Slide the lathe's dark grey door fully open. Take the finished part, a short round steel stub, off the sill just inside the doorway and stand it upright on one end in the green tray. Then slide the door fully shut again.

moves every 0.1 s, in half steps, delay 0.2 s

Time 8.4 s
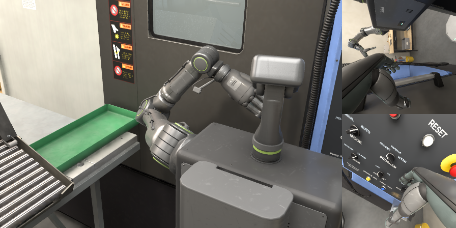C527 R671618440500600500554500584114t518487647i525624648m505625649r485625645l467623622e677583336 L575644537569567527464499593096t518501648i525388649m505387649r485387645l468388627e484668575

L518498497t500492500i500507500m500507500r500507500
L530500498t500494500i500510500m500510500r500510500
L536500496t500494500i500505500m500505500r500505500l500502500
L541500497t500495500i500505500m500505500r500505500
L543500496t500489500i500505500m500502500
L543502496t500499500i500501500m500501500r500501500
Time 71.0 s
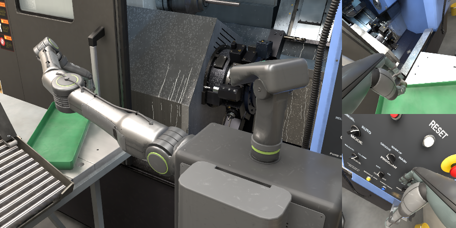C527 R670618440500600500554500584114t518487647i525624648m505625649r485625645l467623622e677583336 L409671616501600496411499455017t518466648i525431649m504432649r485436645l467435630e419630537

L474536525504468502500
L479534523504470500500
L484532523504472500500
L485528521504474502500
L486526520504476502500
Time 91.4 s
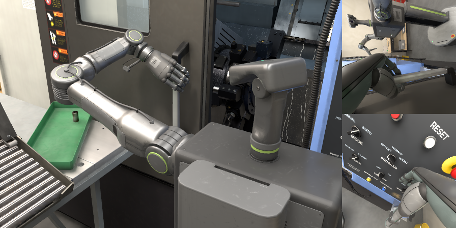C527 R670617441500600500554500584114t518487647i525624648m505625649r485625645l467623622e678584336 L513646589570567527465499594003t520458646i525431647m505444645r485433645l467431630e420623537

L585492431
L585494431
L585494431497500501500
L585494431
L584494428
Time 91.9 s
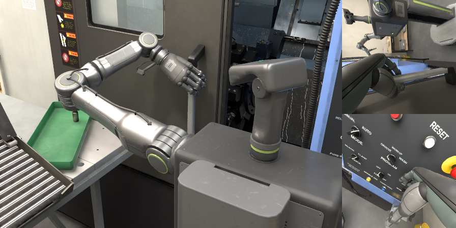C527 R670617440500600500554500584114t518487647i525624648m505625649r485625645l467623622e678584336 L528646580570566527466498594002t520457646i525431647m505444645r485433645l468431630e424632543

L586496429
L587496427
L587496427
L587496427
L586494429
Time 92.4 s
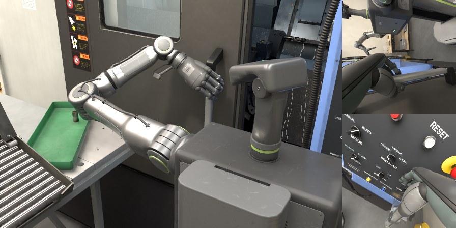C527 R670617440500600500554500584114t518487647i525624648m505625649r485625645l467623622e678584336 L543646569570567527466498594002t520457646i525431647m505444645r485433645l467431630e435647555

L584494433
L581494434
L578494436
L574494439
L573494441
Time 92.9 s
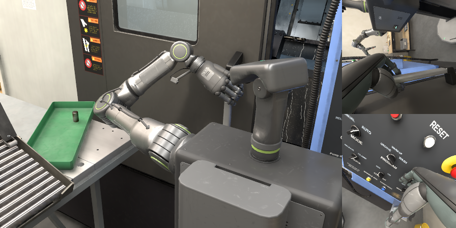C527 R670617440500600500554500584114t518487647i525624648m505625649r485625645l467623622e677584336 L559646559570567527466498594002t520457646i525431647m505444645r485433645l467431630e455660566

L571494440
L570494442
L568494442
L562494444
L558494449
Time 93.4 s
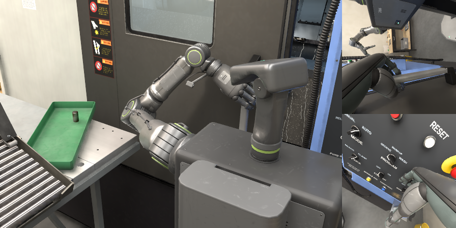C527 R670617440500600500554500584114t518487647i525624648m505625649r485625645l467623622e677583336 L572646551570567527466498594002t520457646i525431647m505444645r485433645l467431630e479669573

L552494450
L546494454
L542494457
L538494461
L534494464
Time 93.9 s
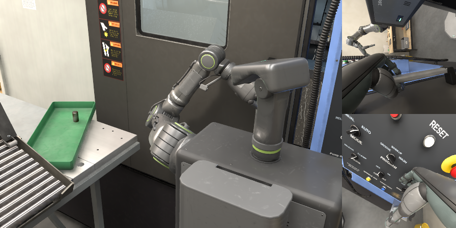C527 R670618440500600500554500584114t518487647i525624648m505625649r485625645l467623622e677583335 L582646544570567527466498594002t520457646i525431647m505444645r485433645l467431630e499675575

L530494468
L524494472
hold
hold
hold
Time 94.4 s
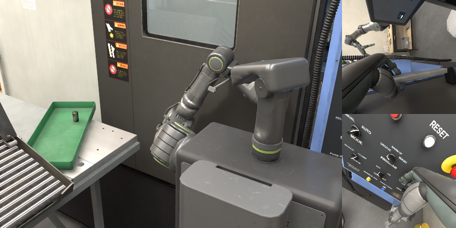C527 R670618440500600500554500584114t518487647i525624648m505625649r485625645l467623622e677583336 L588646540570567527466498594002t520457646i525431647m505444645r485433645l467431630e510677574

L500494487l500502500
L500494487
hold
L501494485496500500500l501501500
L504494484
L506494483
L509494482l500502499
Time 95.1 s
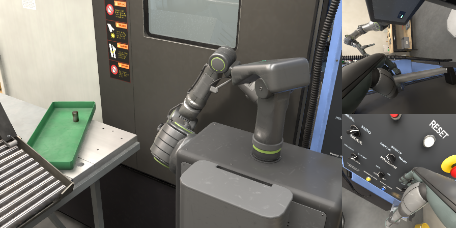C527 R670618440500600500554500584114t518487647i525624648m505625649r485625645l467623622e677583336 L589646540570567526466498594002t520457646i525431647m505444645r485433645l468431630e511677574

L513494480
L513494480
L514494478
L514494478
L514494478
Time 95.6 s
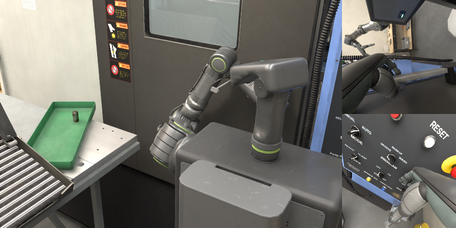C527 R670617440500600500554500584114t518487647i525624648m505625649r485625645l467623622e677583336 L590646539570566526466498594002t520457646i525431647m505444645r485433645l468432629e513678573

L513494480
L511494479
L511494479
L510494480
L510494480
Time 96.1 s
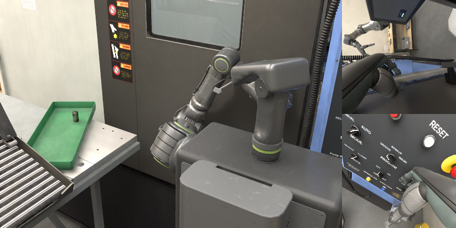C527 R670618440500600500554500584114t518487647i525624648m505625649r485625645l467623622e677583336 L592646538570567526466498594002t520457646i525431647m505444645r485433645l468432629e517679573

L510494480
L510494480
L510494480
L511494479
L511494479
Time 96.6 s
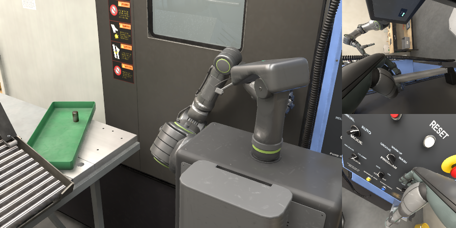C527 R670618440500600500554500584114t518487647i525624648m505625649r485625645l467623622e677583336 L593646537570567526466498594002t520457646i525431647m505444645r485433645l468432629e520679572

L501498494500500500500
hold
hold
Lt502468486
hold
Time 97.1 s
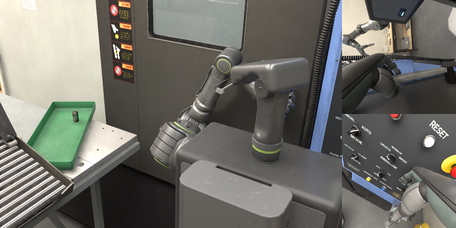C527 R670618440500600500555500584114t518487647i525624648m505625649r485625645l467623622e677583336 L593646537570566527467497594001t520456646i525430647m505444645r485433645l467431629e520679572

Lt502469486
L500498496500500500500
Ll501501500
Li499513495
hold
Lt501472488
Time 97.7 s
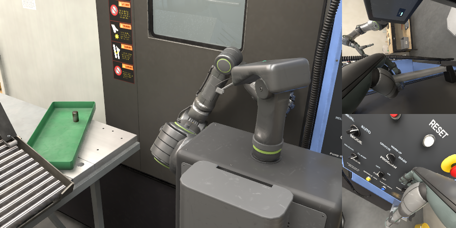C527 R670618440500600500554500584114t518487647i525624648m505625649r485625645l467623622e677583336 L593646538570566527467496594000t520454645i524430647m505444645r485433645l467431630e520679572

Lt500484494i500508497
Lt500499500i500501500l501500500
Lt500501500i500499500m500499500r500499500l500499500
hold
L499498497t500498499i500499500m500498500r500498500l500498500
Lt500498499i500498500m500498500r500498500l500498500
Lt500502499i500495500m500495500r500495500l499496500
Lt499510501i501490501m499486503r500489500l500489500
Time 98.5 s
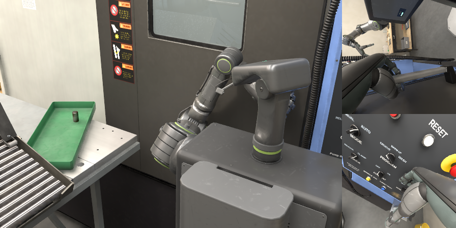C527 R671618440500600500554500584114t518487647i525624648m505625649r485625645l467623622e677583336 L594646537570566527467497594006t520458646i524428647m505442645r485431645l467429630e520679572

Lt498517502i501486501m500480503r500486500l500487500
Lt498517502i501485501m500477503r500485500l501486500
Lt499514502i500486501m500482502r500487500l501487500
Lt499511501i500488501m500485501r500489500l500488500
Lt500510500i500489500m500488500r500490500l500490500
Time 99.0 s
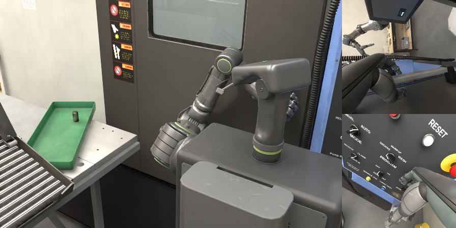C527 R671618440500600500554500584114t518487647i525624648m505625649r485625645l467623622e677583336 L594646537570566527467497594049t518478648i525408649m505415648r485412645l467410630e520679572

Lt500506500i500494500m500492500
Lt500502500i500498500l500497500
Li500502500
Li500503500
Li500503500
Li500502500
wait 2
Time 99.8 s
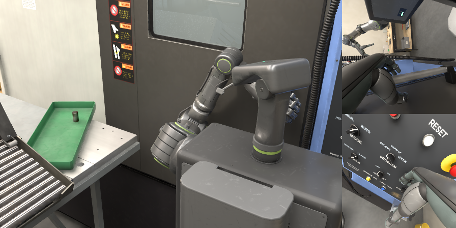C527 R671618440500600500554500584114t518487647i525624648m505625649r485625645l467623622e677583336 L594646537570566527467497594066t518486648i525402649m504403649r485402645l467400630e520679572

hold
hold
L495500502
L494500504497498501500
hold
L496500500
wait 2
L487498491
L475498483
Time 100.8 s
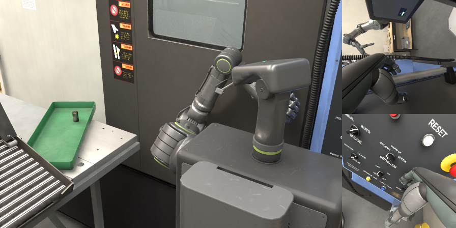C527 R671618439500600500554500584114t518487647i525624648m505625649r485625645l467623622e677583336 L593646537570566527466498594066t518486648i525402649m504403649r485402645l467400630e519679572

L464496479
L457496478497500501500
L454496481
L454496481
L455496482498500499500
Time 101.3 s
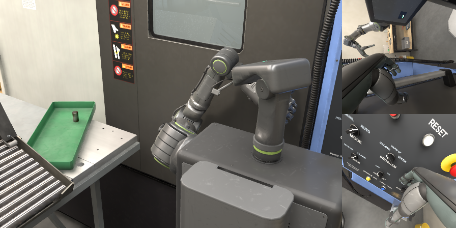C527 R671618440500600500554500584114t518487647i525624648m505625649r485625645l467623622e677583336 L588646534569567527466498594066t518486648i525402649m504403649r485402645l467400630e511676574

L457496483
L458496490499502502500
L459496497501504507500
L457496505502504510500
L454496510503504513500
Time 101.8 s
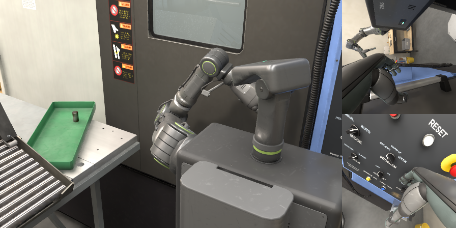C527 R671618440500600500554500584114t518487647i525624648m505625649r485625645l467623622e677583336 L580645531569567526466499594066t518486648i525402649m504403649r485402645l467400630e497671576

L452496516502504514500
L446498517502502514500
L442498522501502516500
L437500526500500518500
L432500532500498518500
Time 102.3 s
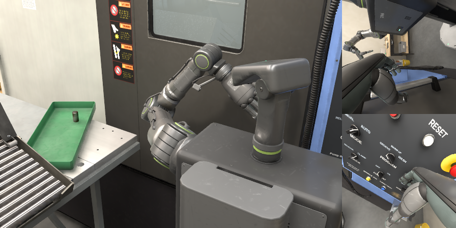C527 R671618440500600500554500584114t518487647i525624648m505625649r485625645l467623622e677583336 L570645534564573525469495595066t518486648i525402649m504403649r485402645l467400630e484663576

L431500539499496520500
L426498543497494519500
L424498548496492521500
L422498552496490521500
L418498555496490521500
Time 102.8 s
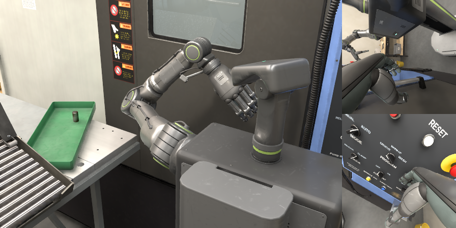C527 R670618440500600500554500584114t518487647i525624648m505625649r485625645l467623622e677583336 L556645541554580525468492594066t518486648i525402649m504403649r485402645l467400630e465655572

L414500559494488520500
L410500562494488520500
L405500566494486520500
L405500568494486520500
L404500570495484518500
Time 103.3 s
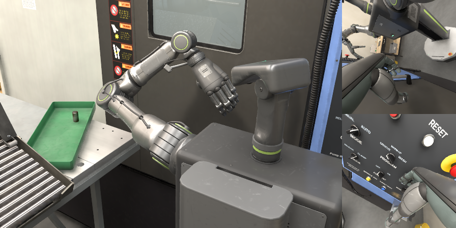C527 R670618440500600500554500584114t518487647i525624648m505625649r485625645l467623622e677583336 L539646553541588525462491592066t518486648i525402649m504403649r485402645l467400630e445645562

L403500572495484518500
L398502571494484517500
L395502574494484515500
L392504579495482513500
L389504580495482513500
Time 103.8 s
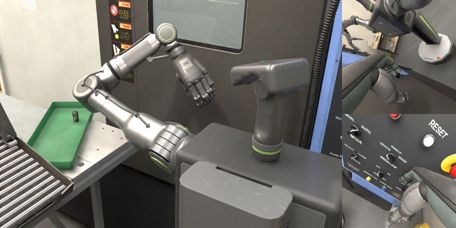C527 R670618440500600500554500584114t518487647i525624648m505625649r485625645l467623622e677583336 L519646568528593524454491588066t518486648i525402649m504403649r485402645l467400630e430633550

L388506582496482512500
L387508579497482510500
L387510577498482508500
L385510576499480506500
L385512576500480504500
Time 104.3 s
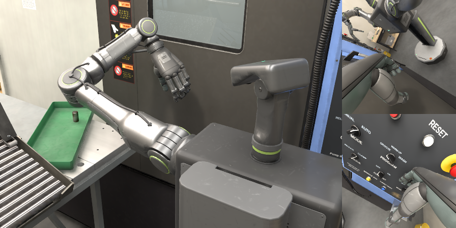C527 R670618440500600500554500584114t518487647i525624648m505625649r485625645l467623622e677583336 L497648584519595523445491583066t518486648i525402649m504403649r485402645l467400630e423624541

L385516576503478504500
L386520574504478500500
L388524569505478498500
L388524564506476496500
L390526561506476496500
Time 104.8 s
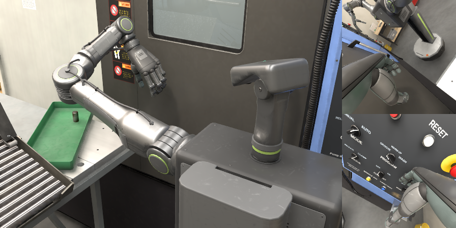C527 R670618440500600500554500584114t518487647i525624648m505625649r485625645l467623622e677583336 L474651600516596525434491575066t518486648i525402649m504403649r485402645l467400630e421621537

L391528559507474495500
L395530556509474496500
L398532554509472496500
L404534552509472496500
L412536549510470494500
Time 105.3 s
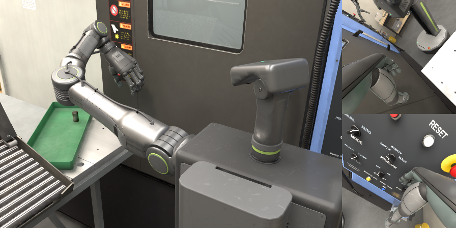C527 R670618440500600500554500584114t518487647i525624648m505625649r485625645l467623622e677583336 L453656613515594531422492562066t518486648i525402649m504403649r485402645l467400630e420624537

L417538548510470494500
L422540543509470496500
L428542540509470496500
L431542539506468496500
L436544537505468496500
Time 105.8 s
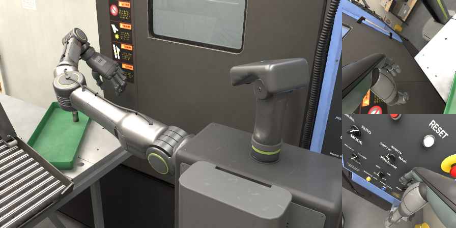C527 R670618440500600500554500584114t518487647i525624648m505625649r485625645l467623622e677583336 L435663623513591540411493545066t518486648i525402649m504403649r485402645l467400630e421630540

L440546534504468497500
L448548532502468496500
L455546526499468497500
L463544524497468496500
L468544519497468496500
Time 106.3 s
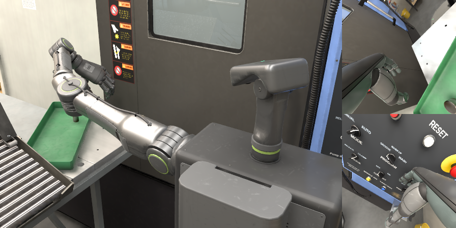C527 R670618440500600500554500584114t518487647i525624648m505625649r485625645l467623622e677583336 L422672630507590544403496525066t518486648i525402649m504403649r485402645l467400630e423636543

L473542518495470497500
L477540515495472497500
L481536515495476497500
L487524509496482498500
hold
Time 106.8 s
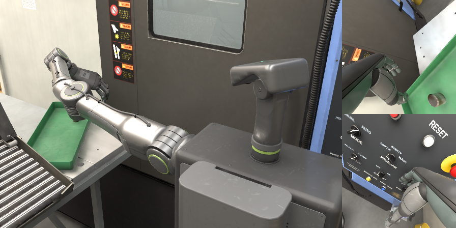C527 R670618440500600500554500584114t518487647i525624648m505625649r485625645l467623622e677583336 L416681635501591542400499505066t518486648i525402649m504403649r485402645l467400630e425640545

hold
hold
hold
hold
hold
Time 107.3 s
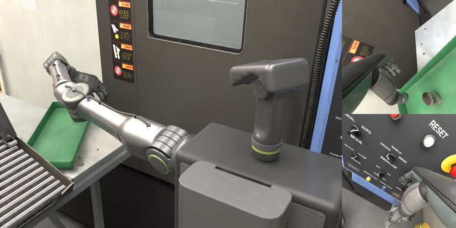C527 R670618440500600500554500584114t518487647i525624648m505625649r485625645l467623622e677583336 L414684636499591540400499498066t518486648i525402649m504403649r485402645l467400630e425641546

hold
L505496496
hold
hold
L503496495
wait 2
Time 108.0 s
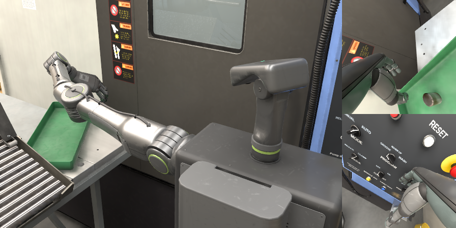C527 R670618440500600500554500584114t518487647i525624648m505625649r485625645l467623622e677583336 L415684636499591540400499498066t518486648i525402649m504403649r485402645l467400630e424641545

hold
L502502496t500497500i500503500m500503500r500503500l500503500
L502508496t500493500i500507500m500506500r500507500l500506500
L501516498t500490500i500509500m500509500r500510500l500509500
L501520498t500489500i500510500m500510500r500510500l500510500
L501524498t500490500i500511500m500511500r500510500l500510500
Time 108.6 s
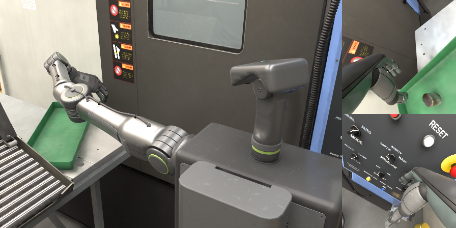C527 R670618440500600500554500584114t518487647i525624648m505625649r485625645l467623622e677583336 L415685636499591540400499498057t518482648i525407649m504407649r485407645l467404630e424642544

L501524498t500490500i500511500m500511500l500510500
L500526500t500498500i500502500m500501500r500505500l500505500
L500526500t501485496i500508498m500504499r500505500l500504500
L501524498t500499500i500503500m500503500r500503500
L501524498t500501500i499500500m501500500r500502500
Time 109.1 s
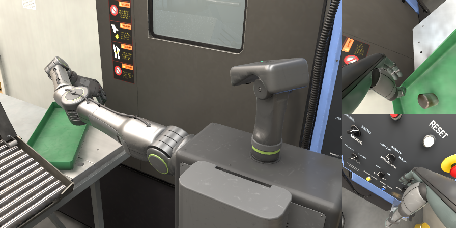C527 R670618440500600500554500584114t518487647i525624648m505625649r485625645l467623622e677583336 L415690636499591540400499498032t518469648i525420649m504419649r485420645l467418630e425645545

L501520498t501489497i500506498m500503499
L501516498t500501500i500501500m500501500
Lt500497500i500501500m500501500
Lt501488497i500506499m500504499r500502500l501502500
L502500496t502476492i500512496m500507498r500501500l501500500
